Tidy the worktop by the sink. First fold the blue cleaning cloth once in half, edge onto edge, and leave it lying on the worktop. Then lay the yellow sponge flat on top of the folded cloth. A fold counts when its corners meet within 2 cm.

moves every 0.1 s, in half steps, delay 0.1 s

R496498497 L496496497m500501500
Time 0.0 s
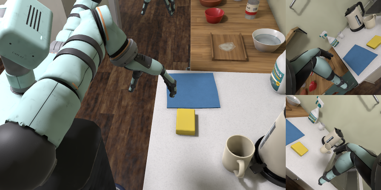C544 R498608366500600500599500487081t513490603i518589604m503590605e454568296 L505608463500600500401500513080t513510603i518411604m503410605e440607508

R501512516500492500500t500506501i500494501m500494500 L500510500500508500500t500494501i500506501m500506500
R510532547500482500500t500511501i500489501m500488500 L506532503500518500500t500489501i500511501m500512500
R516548570500474498500t500511501i500488501m500488500 L511550506500526500500t500489501i500512501m500512500
R518560579500472498500t500502500i500498500m500501500 L513560508500528500500t500498500i500501500m500499500
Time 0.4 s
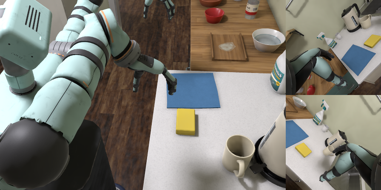C544 R500613372500600500600500496071t513497605i518580606m503581605e458570299 L506613463500600500402500522070t513503605i518420606m503419605e440611510

R518564579502472500500t500512501i500493501m500497500 L513564508500528500500t500487501i500507501m500503500
R517566574502472500500t500502500i500498500m500497500 L509564506500528498500t500498500i500502500m500503500
R513570572502472498500t500503500 L508566503500528498500t500497500
R514572570502474498500i500502499m500499500 L509570504500526500500t500501499i500501499m500504500
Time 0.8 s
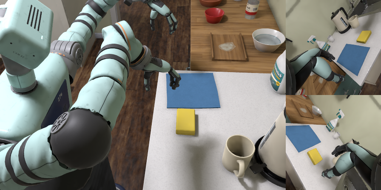C544 R504628390500600499599501517059t513505605i518575606m503577605e470579310 L510628465501600500410501543058t513495605i518425606m504423605e441624512

R514574568502474498500t501515499i500492500m500495500 L509572504500524500500t500489500i500506500m500504500
R514578566502474498500t500500499i500499500m500498500 L509576506500524500500t501473496i500516499m500509499e510576492
R513580561502476498500t500509500i500493500m500495500 L509580506500524500500t500502500i500499500m500501500
R512584557502478498500t499493500i500503500m500501500 L508582503500522500500m500498500
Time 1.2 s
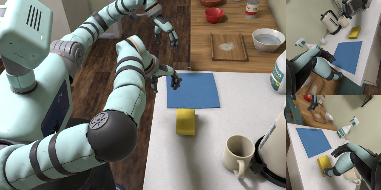C544 R509648407500600499593500538051t513510605i518572606m503574605e481597323 L513648467501600499421501561035t513480604i518435605m504430605e442645511

R509586549502480498500m500501500 L506584503500520500500
R507588540502480498500 L504584503500518500500e498578475
R505582529502482498500 L502578500500516500500
R503570519502488498500 L502566498500512500500
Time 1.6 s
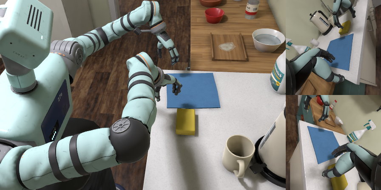C544 R511667416500600500586500551057t512505605i518574606m503574605e485612330 L514667468500600499431501572056t513495605i518426606m504426605e441661506

R501544508502494498500 L500542498502506498500
R498516502 L496516497
L496498499500500500500
hold
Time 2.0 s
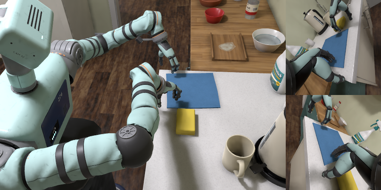C544 R511673418501600500585499553057t512505605i518574606m503574605e485617331 L515673468501600500433501574057t513496605i518426606m504426605e440665504

hold
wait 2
R496494497 L496494497
hold
L496494497
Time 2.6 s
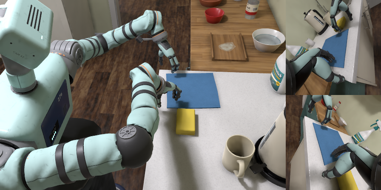C544 R511673418501600501585499553057t512505605i518574606m503574605e485617331 L515673468500600499433501574057t513496605i518426606m504426605e440665505

hold
hold
R497512495500498500500 L496512497
R497526495 L495526495
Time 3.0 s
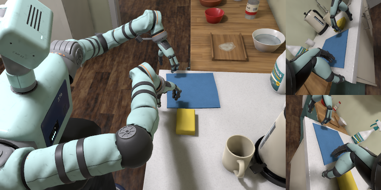C544 R511674417500600500584499554057t512505605i518574606m503574605e485618331 L515674468500600499433501574057t513496605i518426606m504426605e439665504

R496526497500500498500 L497526495
R496522497 L498522498e499524486
R496518497 L496518497
R498512498 L496512497
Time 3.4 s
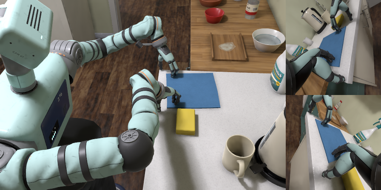C544 R511679417501600501584499554057t512505605i518574606m503575605e486620331 L514679467501600499433501574057t513496605i518426605m504426605e438669502

R498510498
Rm500499500 L500508500
R500508500i500499500 Li501501500
Ri500499499
R496506499t501502500i500498500m500497501 L498506500t500498500i501503500m500503501
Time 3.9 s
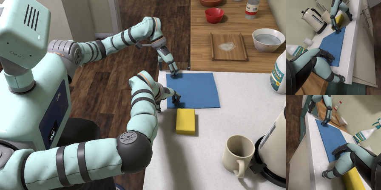C544 R511680417503600501584497554058t512504605i518574605m503575605e486622331 L514680467502600498433502574057t513496605i517426605m504426605e438671501

R481502503503500496500t501504500i500495500m500495500 L485502503496500497500t500496500i500506501m500505501
R466498508506500491500i500494501 L473500505492502490500
R451498513t501504500i500494500m500495500 L460502507484502485500t500496500i500505500m500505500
R444500516503500496500t502504500i500495500m500495500 L454508508475500479500t502496500i500503500m500505500
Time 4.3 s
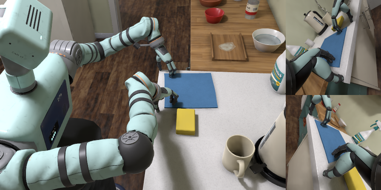C544 R508680418506600504584493553051t511508604i518571605m503571605e486621331 L512679468506600495433508574049t511491605i517429606m504429606e434673501

R448504515508500487500t501504500i500496500m500495500 L456512508474500477500t503497500i500504499m500505499e441570446
R458506508515500474500i500495500m500495500 L466506506474500477500t501496500i500505500m500505500e455560445
R475506504520500471500t500504500i500495500m500495500 L484504499479500482500t500496500i500505500m500505500
R492504501520498471500t500504500i500495500m500495500 L497500493486500487500t500496500i500505500m500505500
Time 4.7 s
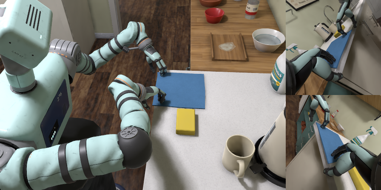C544 R498681422520597512582477552040t512513604i517566605m503565605e485624333 L504681469524594474437535569038t513486604i517435605m503435605e420688489

R500504500517500477500t500504500i500495500m500495500 L501496494t500496500i500505500m500505500
R502500500511500484500t500504500i500495500m500495500 L503496494t500496500i500505500m500505500
R502498502506500491500t500504500i500495500m500495500 L503496494t500496500i500505500m500505500
R504496503t500504500i500495500m500495500 L501494494t500496500i500505500m500505500
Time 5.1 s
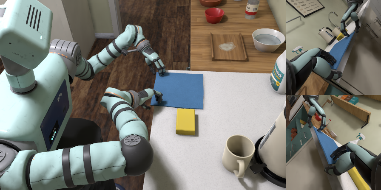C544 R498681423534592522577460549030t512517604i517560605m503559605e486629333 L505681468527591470439541568028t513482605i517441605m504441605e420689488

R504494503t500504500i500494500m500495500 L501494494t500496500i500505500m500505500
R504494501500500502500t500504500i500494500m500495500 L503494494t500495500i500505500m500505500
R504494501495500507500t500505500i500494500m500495500 L503492492507500505500t500495500i500505500m500505500
R506492503492500513500t500505500i500494500m500495500 L503492492512500510500t500495500i500506500m500505500
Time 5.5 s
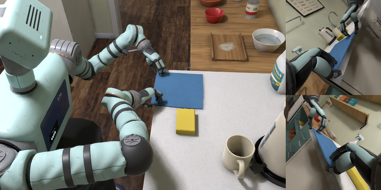C544 R499681423534591522577460549020t513521605i517554606m503554605e486629333 L505681467527591470439540568019t513478605i517446605m504446605e421689488

R504492503492500513500t500505500i500494500m500495500 L503494492510500510500t500495500i500506500m500505500
R502494502t500505500i500493500m500495500 L501494494505500505500t500495500i500506500m500505500
R500494500t500505500i500493500m500495500 L499494496t500495500i500507500m500505500
R498492500500500502500t500505500i500492499m500495500 L498492498502500500500t500494500i500507500m500505500
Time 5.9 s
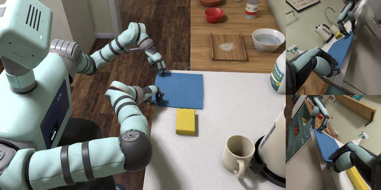C544 R500680424527595517580468551008t513527605i517547606m503548605e485625334 L506680466521595477436532570007t513473605i517452606m504453606e424685492

R498490498505500505500t500501500i500492498m500494500 L498488498502498502500t500493499i500508498m500506499
R501484496510500510500m500494500 L500484498499496504500t500498499i500508497m500506499
R503474494516502515500m500494499 L502476498499494508500i500507498m500505500
R503468494521504518500t500509498i500495499m500498499 L502468498500492510500t501494498i499504499m500501499
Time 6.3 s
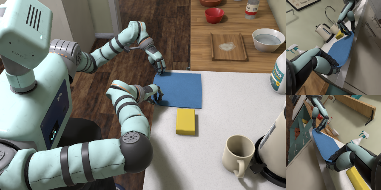C544 R501678424523595520581470550003t513527605i518541605m503543606e486625332 L506678466520595477435530570000t512470605i518457606m503458605e424683494

R505468495523504520500t501517495i499491496m501497497 L502466498500490510500t501485496i499507497m500502498e518472524
R507470495525502521500t502524492i498487494m501495496e502502466 L505466497498490512500t502478493i498511495m500504497e520472522
R507472493525502521500t502523491e502506466 L507468497498490512500t503478491i498513494m501505497
R507472493523502520500i497486493 L504474499500490510500
